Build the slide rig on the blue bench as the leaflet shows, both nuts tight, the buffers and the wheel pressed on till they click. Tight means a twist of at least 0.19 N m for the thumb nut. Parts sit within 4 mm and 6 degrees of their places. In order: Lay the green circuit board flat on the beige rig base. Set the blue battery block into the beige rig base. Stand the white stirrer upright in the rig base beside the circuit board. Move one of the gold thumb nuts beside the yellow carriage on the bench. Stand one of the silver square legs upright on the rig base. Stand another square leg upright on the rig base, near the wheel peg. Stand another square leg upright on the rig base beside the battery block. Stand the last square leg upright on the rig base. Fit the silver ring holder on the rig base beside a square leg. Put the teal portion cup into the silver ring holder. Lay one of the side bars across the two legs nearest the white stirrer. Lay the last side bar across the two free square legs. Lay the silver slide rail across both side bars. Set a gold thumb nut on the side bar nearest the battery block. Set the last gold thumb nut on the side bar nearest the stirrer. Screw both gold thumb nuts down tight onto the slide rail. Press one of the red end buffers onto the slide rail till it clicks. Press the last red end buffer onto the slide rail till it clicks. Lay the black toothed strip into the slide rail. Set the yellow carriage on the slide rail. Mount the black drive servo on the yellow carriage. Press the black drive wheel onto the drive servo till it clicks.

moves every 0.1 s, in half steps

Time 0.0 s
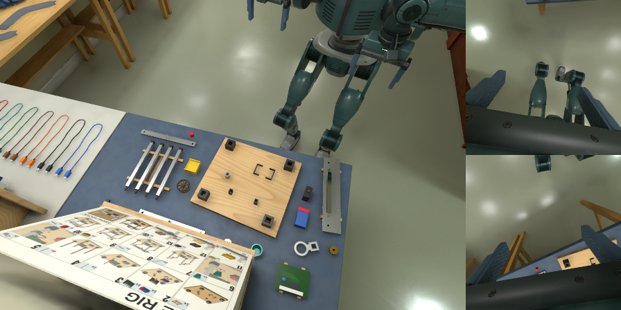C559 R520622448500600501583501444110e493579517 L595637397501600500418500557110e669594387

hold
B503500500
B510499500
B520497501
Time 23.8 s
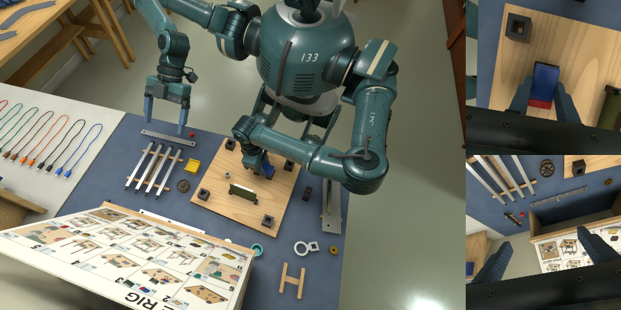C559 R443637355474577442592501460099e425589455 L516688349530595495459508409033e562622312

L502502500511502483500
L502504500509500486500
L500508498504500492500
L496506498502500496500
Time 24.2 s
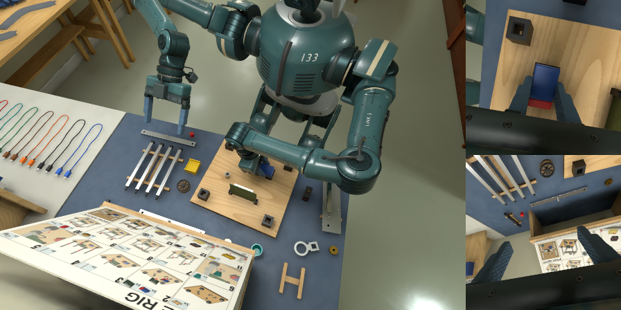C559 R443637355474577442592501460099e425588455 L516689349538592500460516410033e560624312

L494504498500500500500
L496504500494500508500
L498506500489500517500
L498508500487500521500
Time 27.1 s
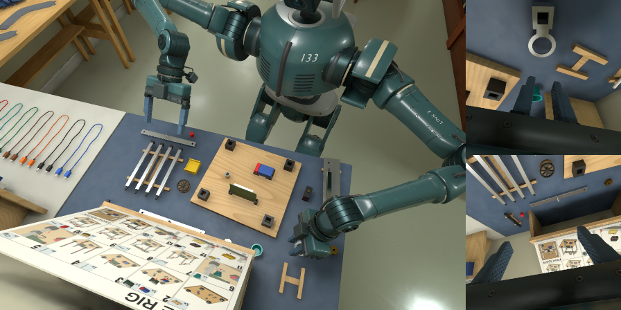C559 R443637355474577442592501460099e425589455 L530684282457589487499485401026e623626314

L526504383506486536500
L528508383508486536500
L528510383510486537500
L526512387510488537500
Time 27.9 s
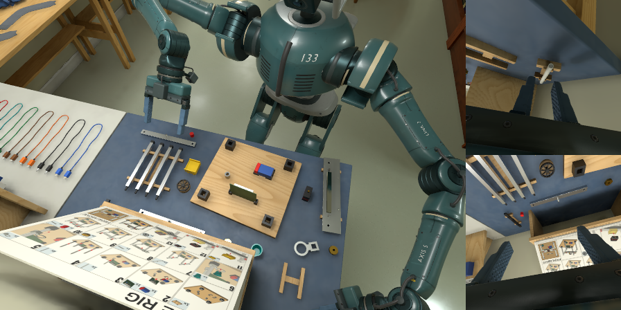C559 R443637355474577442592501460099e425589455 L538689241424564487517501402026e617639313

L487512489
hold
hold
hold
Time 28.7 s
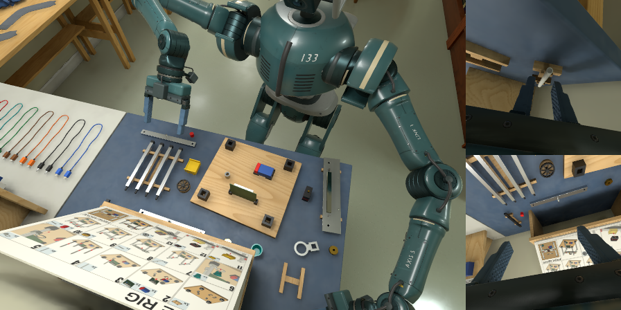C559 R443637355474577442592501460099e425589455 L533693239423563487518501402026e610642312

L478520497
L484514497
L492508498
hold
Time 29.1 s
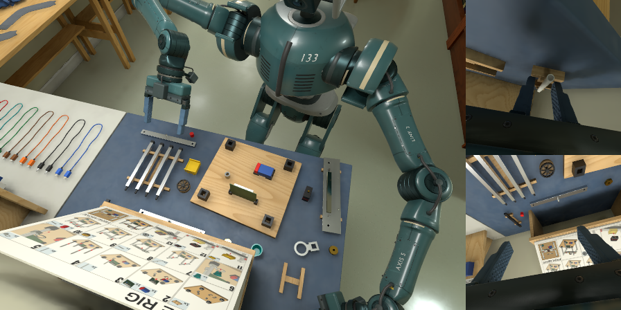C559 R443637355474577442592501460099e425589455 L529695239423563487518501402026e606644311

hold
L500500500498500500474
hold
hold
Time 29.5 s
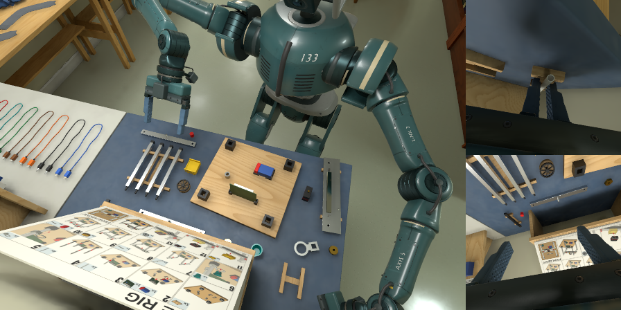C559 R443637355474577442592501460099e425589455 L529695239423563487518500402007e606644311

L502500500
hold
hold
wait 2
L500476500502500498500
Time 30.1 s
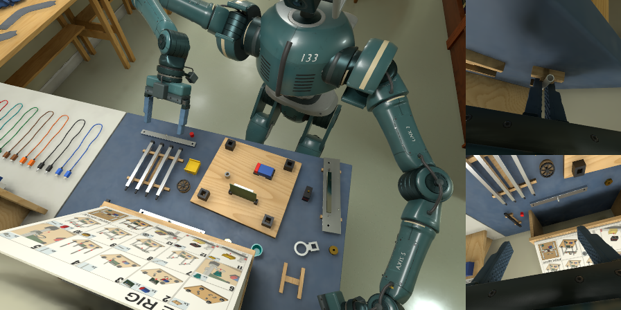C559 R443637355474577442592501460099e425589455 L530695239423563486518500402006e606644311

L500448500508498498500
L500418502518494495500
L500404504528492491500
L502394508537488490500
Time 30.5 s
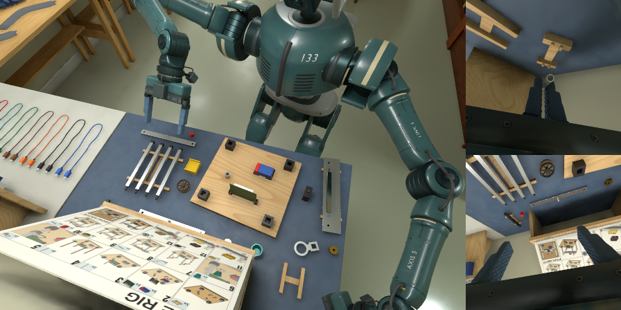C559 R443637355474577442592501460099e425589455 L530680239426567492521512403006e607635309

L501390514541486488500
L498396536541486486500
Re500500498 L495408562541486484500e510440501
L493438592539484482500
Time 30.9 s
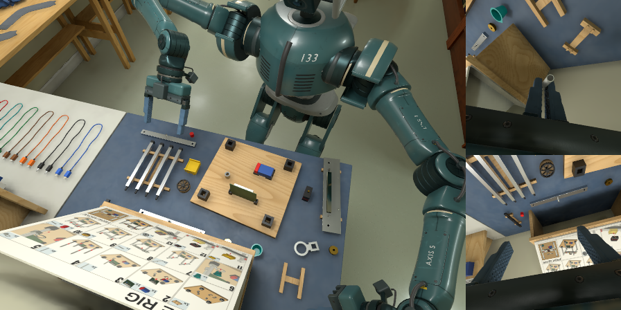C559 R443637355474577442592501460099e425589455 L530659247433574505533536413006e605623308

L490464610539482480500
L490490620539482480500
L490498622539482480500
L490502622537482478500
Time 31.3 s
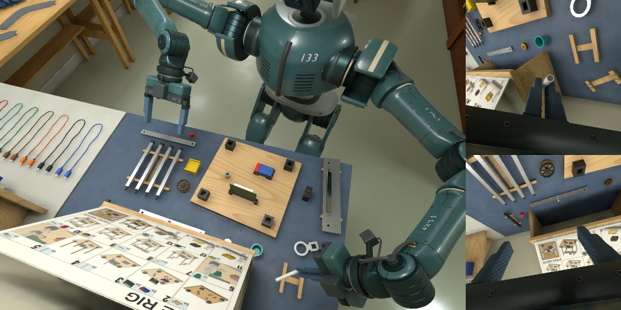C559 R443637355474577442592501460099e425589455 L527655271443580519550552431006e614618311

L486502621535482478500
L480504621535482476500
L472502619533482474500e486480497
L460500614531482474500
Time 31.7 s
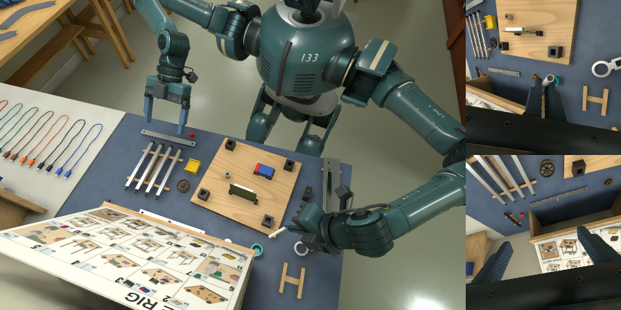C559 R443637355474577442592501460099e425589455 L523655296454583532568556452006e616615312

L448500610531480472500
L437500603532480470500
L429500595530480469500
L423500590526480469500
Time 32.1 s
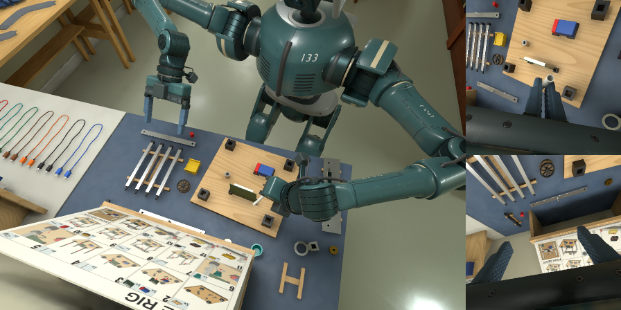C559 R443637355474577442592501460099e425589455 L511655317467583545584547475006e603612309

L422500586524480467500e400480497
L422500586524480467500e394478505
L422502586522480465500
L424512584520480465500
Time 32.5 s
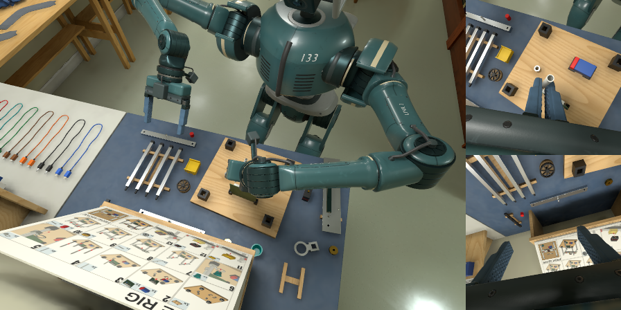C559 R443637355474577442592501460099e425589455 L494655335481581555596527494006e580608309

L430526577520482465500
L453548552516484469500
L477566527511486475500
L496564508509490484500
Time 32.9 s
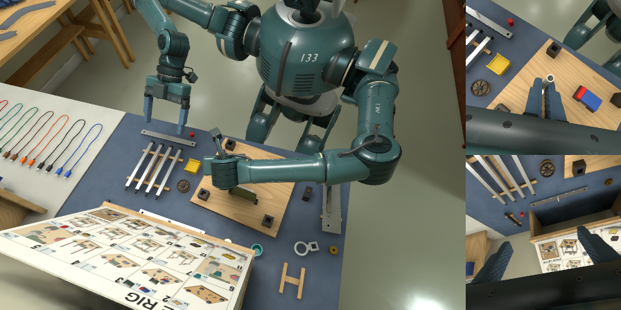C559 R443637355474577442592501460099e425589455 L483664347492577563600504507006e562612312

L500548502504496492500
L500526498500498496500
hold
hold
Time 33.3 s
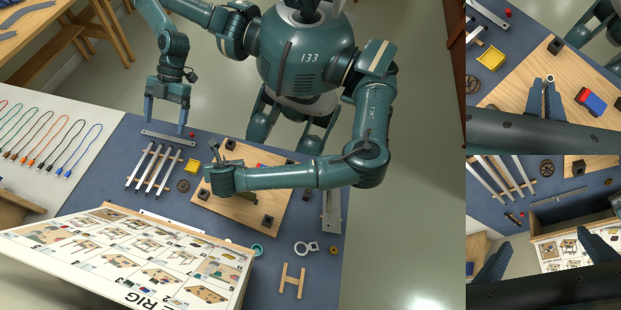C559 R443637355474577442592501460099e425589455 L483671347494576564600499510006e561616313

hold
L500500500
L500504500
L500506500
L502508500
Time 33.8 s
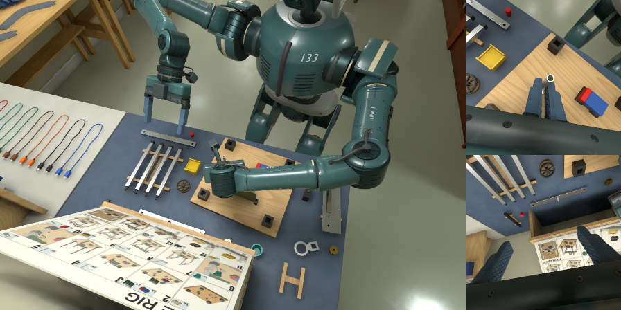C559 R443637355474577442592501460099e425589455 L483672347494576564600499510006e561616313

L502508500
L500510500
L500510500
L500510500
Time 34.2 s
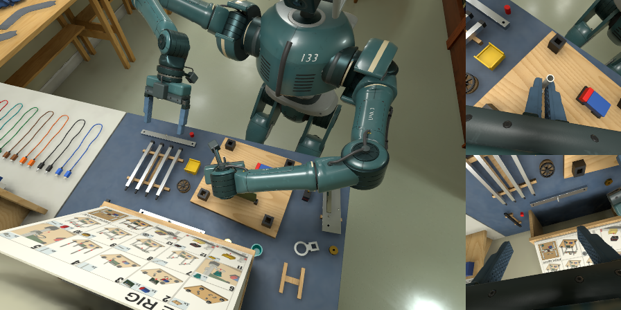C559 R443637355474577442592501460099e425589455 L483673347494576564600500510006e561617312

L500510500
L500514500
L500512500
L500510500
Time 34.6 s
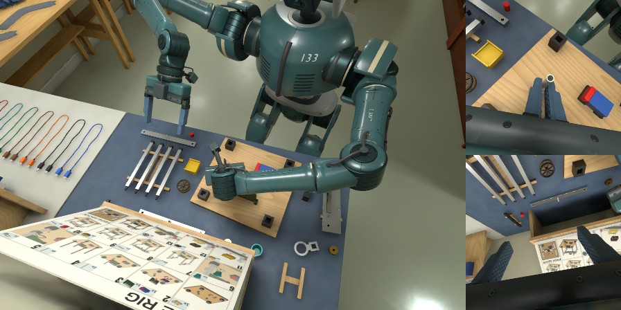C559 R443637355474577442592501460099e425589455 L484676347494576564600499510006e561618312

L500512500
L500512500
L500510500
L500510500
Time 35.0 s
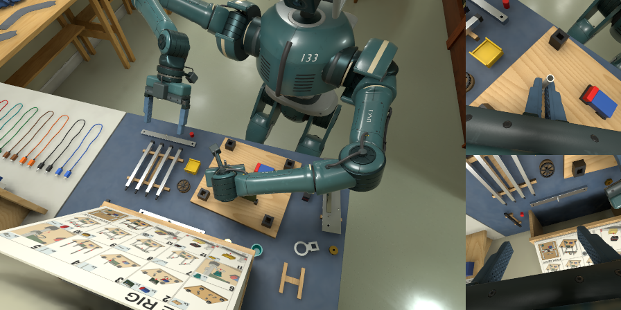C559 R443637355474577442592501460099e425589455 L484678347494576564600500510006e560619312

L500508500
hold
L500502500
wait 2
L500502500500500500511
hold
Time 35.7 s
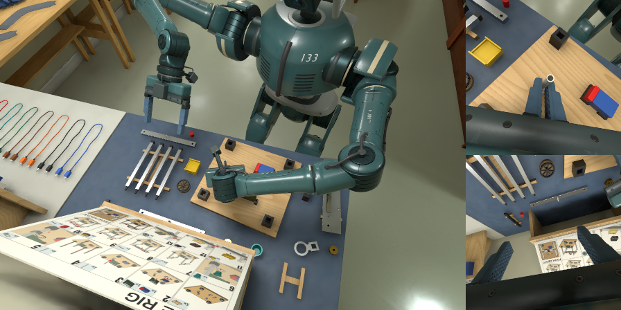C559 R443637355474577442592501460099e425589455 L483679347494576564600500510006e560620312

hold
hold
hold
hold
L501482484
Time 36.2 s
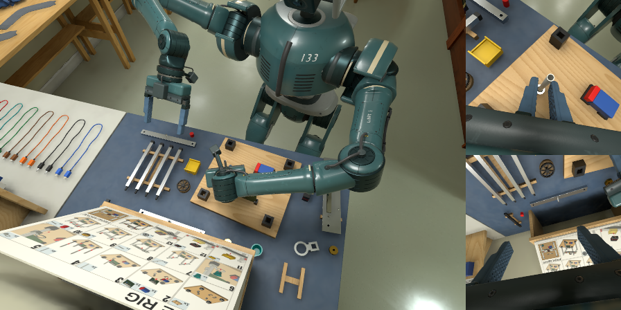C559 R443637355474577442592501460099e425589455 L484679347494576564600500510017e560620312

R502504496502500500460 L508464468
R511514485504498500460 L530452453
R520526469506496498460 L561452449
R533540450508492498460 L589458448
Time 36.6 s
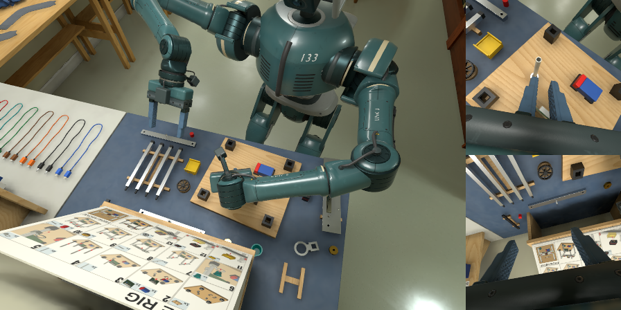C559 R445640352475579444592502461077e425587450 L490670338494576564600500510017e567616310

R541552434510490499465 L607466449e603474479
R550560420512488497500 L617472452e611478486
R552564417512488497500 L617474454e608486494
R554568415512488497500 L618474456e608492502
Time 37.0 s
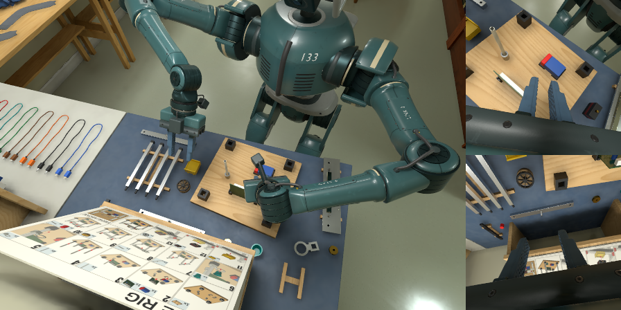C559 R456652337481584449595503469042e429585428 L513664329493576564599500510017e590611308

R554568417512488497500 L616476456e604494509
R554566417512486495500 L616476456e597496515
R556568415512486495500 L617474454
R555566413512486495500 L606478459
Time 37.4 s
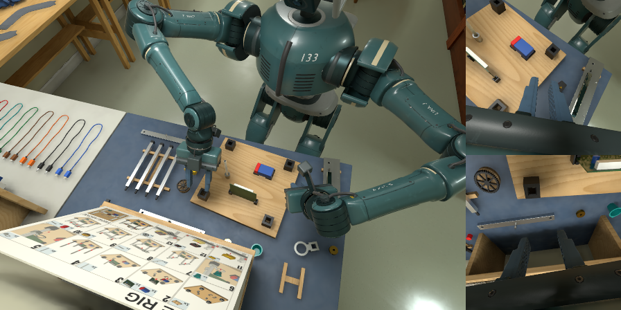C559 R468666320488589456598503478042e437591405 L538658320493576564599500510017e612611311

R554568415512486497500 L590482465
R552566415512486497500 L567486473
R550564418510486495500 L547490482
R546558428508488494500 L526494491
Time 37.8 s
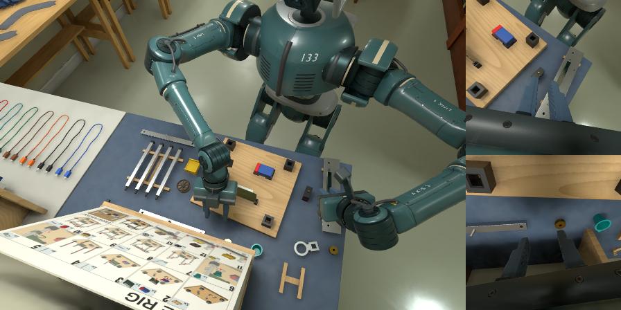C559 R480681302494593463599501488042e449605386 L553655314493576564600500510017e623612315

R537552440506490496500
R522542457504494498500
R509536472
R501518488
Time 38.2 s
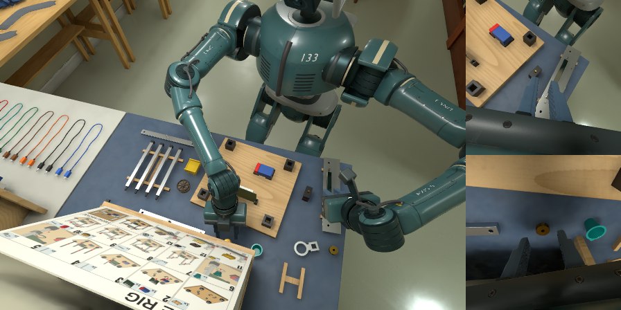C559 R486690293498594467600500493042e459616378 L554655314494576564600500510017e623612315

R496506496500500500500
hold
R500500500
R500502500
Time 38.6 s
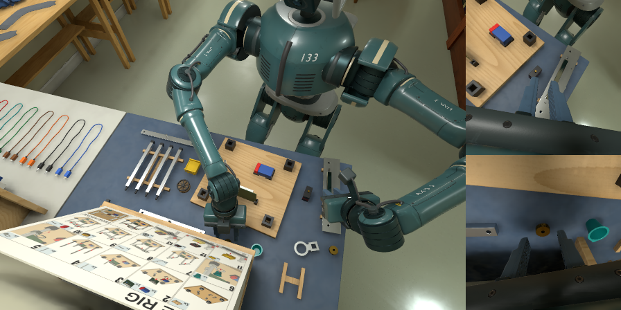C559 R486691293498594467600500493042e459617378 L554655314494576564600500510017e623612315

R498510496
R496520492498500500500
R499528488
R499532488
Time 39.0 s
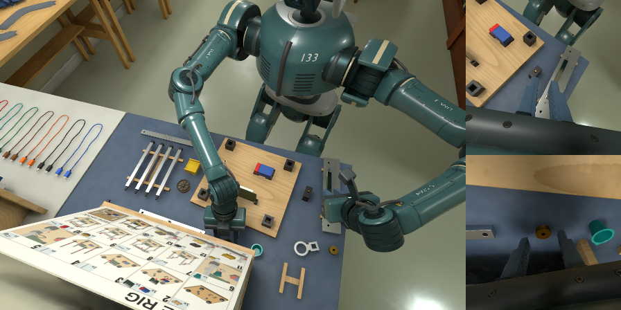C559 R485695291498594466600500493042e460620377 L554655314494576564600500510017e623612315

R499528490
R498522494
R500510496
hold
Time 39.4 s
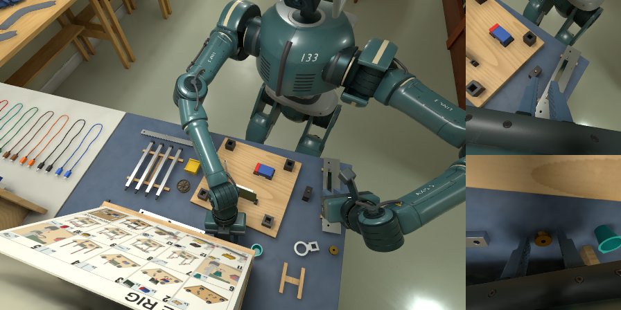C559 R485699290498594466600500493042e462623376 L554655314494576564600500510017e623612315

hold
R500500500500500500460
R498500500500500500460
R498500500500500500460
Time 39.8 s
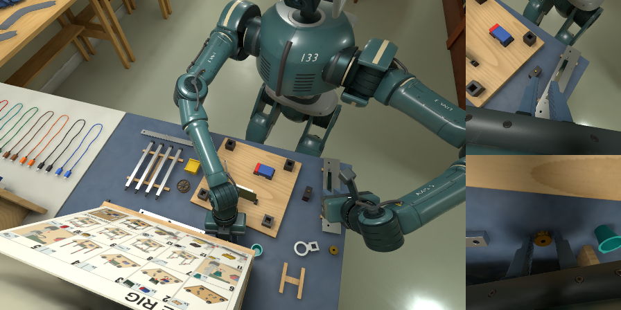C559 R485699289498594466600500494028e463623376 L554655314494576564600500510017e623612315

R500500500500500500468
hold
hold
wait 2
R500476500502504500500
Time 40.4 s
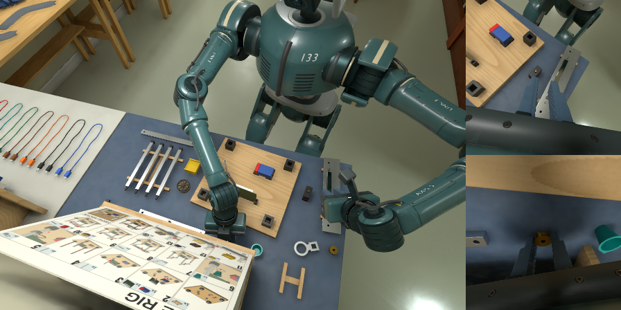C559 R485699289498594466600500494023e463623376 L554655314494576564600500510017e623612315

R500452504502512498500
R495430520504524498500e490442509 L500500500
R488428543506536496500e477428519
R480444573506544496500
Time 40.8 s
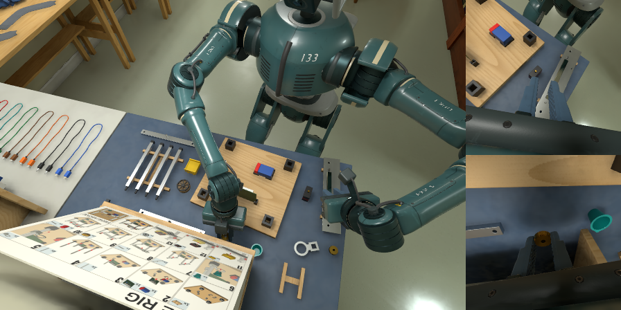C559 R484687294494595469597499477023e460613378 L554655314494576564600500510017e623612315

R473472601506546496500
R468490617506548498500
R468498621506548498500
R470500621506548500500
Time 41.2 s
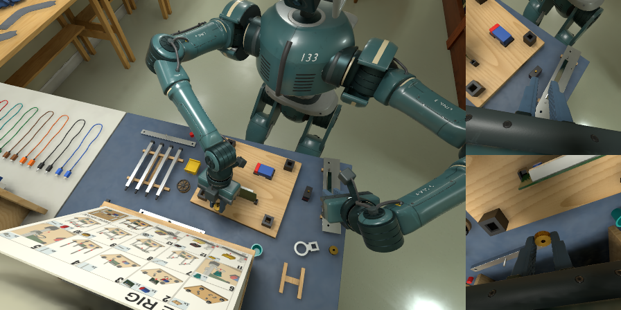C559 R477683316486596476584499446023e448600389 L554655314494576564600500510017e623612315

R470500617504548500500
R470500619504548500500e471456555
R470502621502548502500
R470502619502548504500
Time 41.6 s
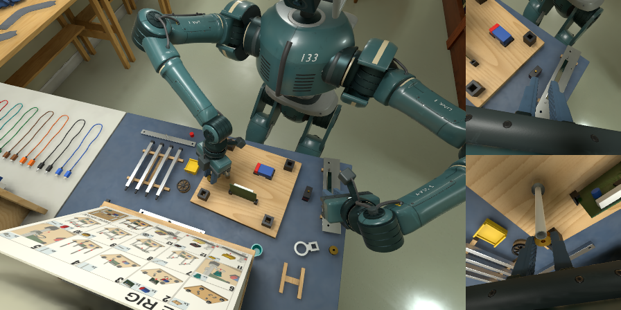C559 R470682340478596484561500421023e441591400 L554655314494576564600500510017e623612315

R470502619500550504500
R470502619500548504500e461496562
R470508617500546506500e451520562
R475522599498544506500e456536546
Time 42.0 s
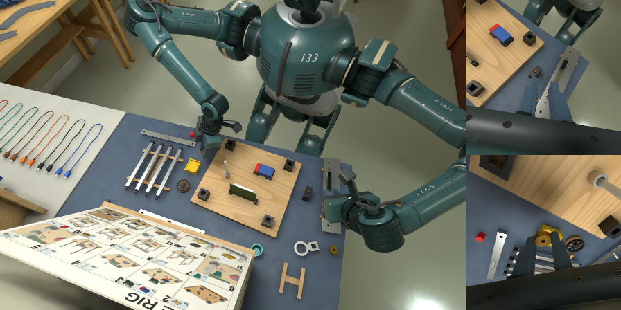C559 R464683365471595492531501405023e433589413 L554655314494576564600500510017e623612315

R480536571498536506500e467548522
R490546540500524504500e474556503
R497542514500514502500e487544489
R500526502500506502500
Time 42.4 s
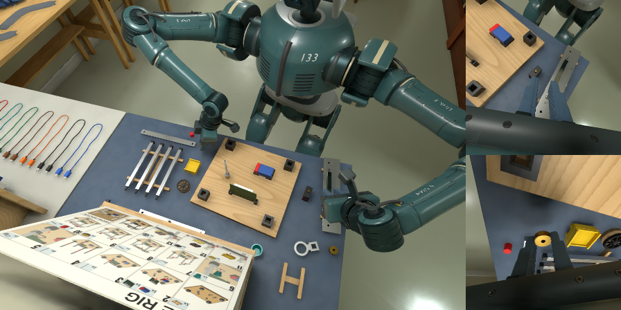C559 R461691375467594497512501401023e427599415 L554655314494576564600500510017e623612315

R500510498
hold
hold
hold
R500502500
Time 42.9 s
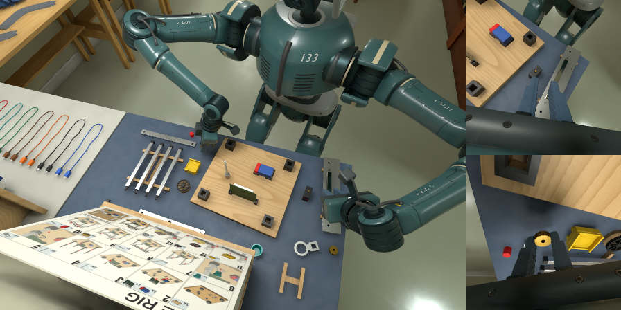C559 R461692375466594497511501401023e428600414 L554655314494576564600500510017e623612315

R500506500
R500508502
R500508500
R500508500
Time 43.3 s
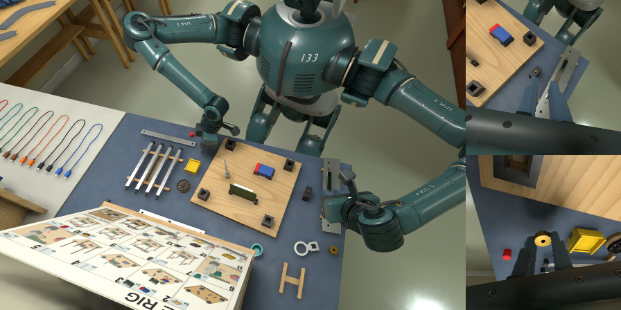C559 R461694375466594497511501401023e427601413 L554655314494576564600500510017e623612315

R500508500
R500510500
R500510500
R500510500
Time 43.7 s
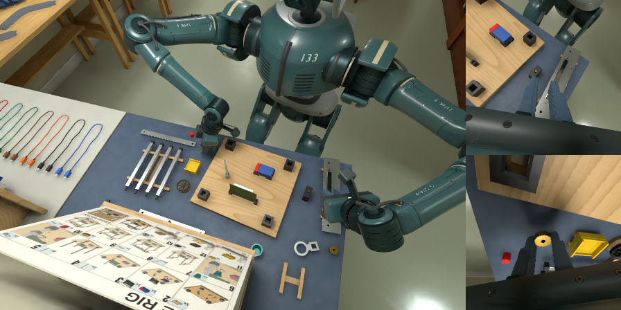C559 R461696375467594497511501401023e427602413 L554655314494576564600500510017e623612315

R500508500e494518502
R500510500e492526502
R500510500e492524504
R500510500e496516500
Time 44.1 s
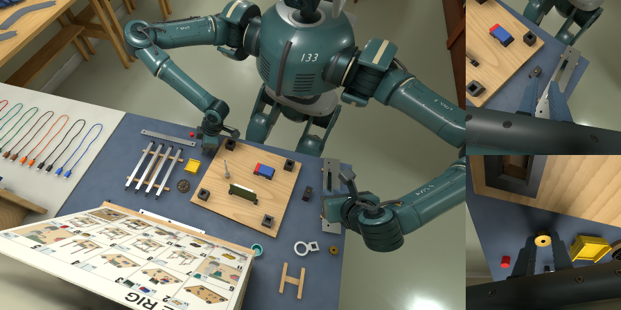C559 R461698375466594497511501401023e426606413 L554655314494576564600500510017e623612315

R500508500
R500504500
hold
hold
R500504500500500500510
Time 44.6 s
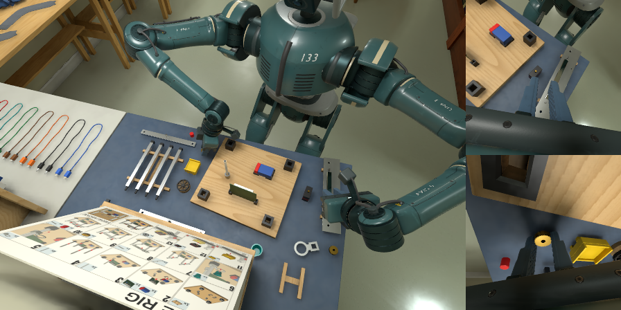C559 R461698375466594496511500401023e426607413 L554655314494576564600500510017e623612315

hold
hold
hold
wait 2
R508478500
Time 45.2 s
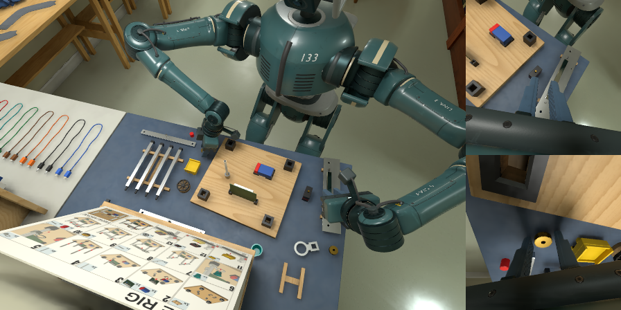C559 R461699375466594496511500401033e426607413 L554655314494576564600500510017e623612315

R510460499498506498497
R497462486494524494500
R477476475493544490500
R466486468493554490500
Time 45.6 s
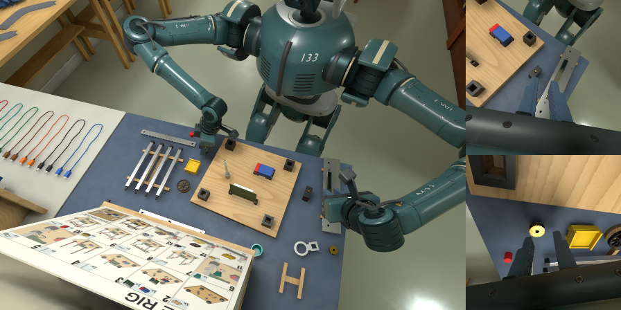C559 R460692372470595499495497400030e425605416 L554655314494576564600500510017e623612315

R466490468493556490500
R466492468493558490500
R465494470495558490500
R465496470497558490500e500504498
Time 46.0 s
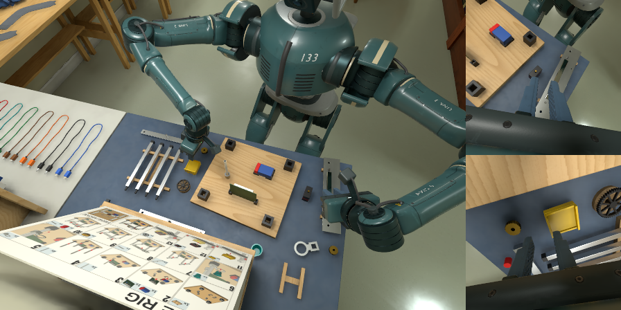C559 R453690365478597506454495411030e424607418 L554655314494576564600500510017e623612315

R466494468496558492500
R468494468496558494500
R467494470498558494500
R465496470500558494500
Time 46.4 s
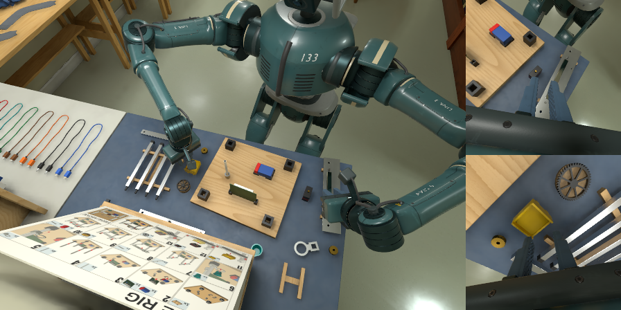C559 R446689359487598512421497439030e424608416 L554655314494576564600500510017e623612315

R464494468502558496500
R466494468504558496500
R465494470504558498500
R465496470506558498500
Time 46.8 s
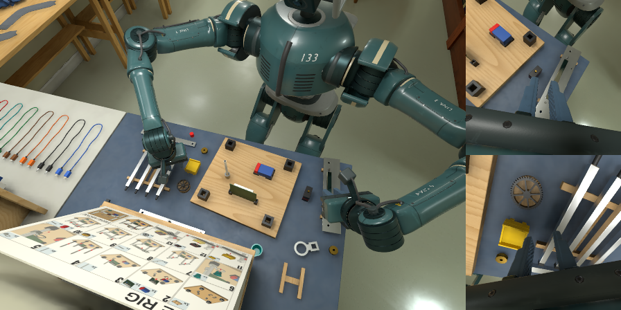C559 R439688352496598519403501478030e426611412 L554655314494576564600500510017e623612315

R465496470508558498500
R466496468508558500500
R467498470508554500500
R475510481508540500500
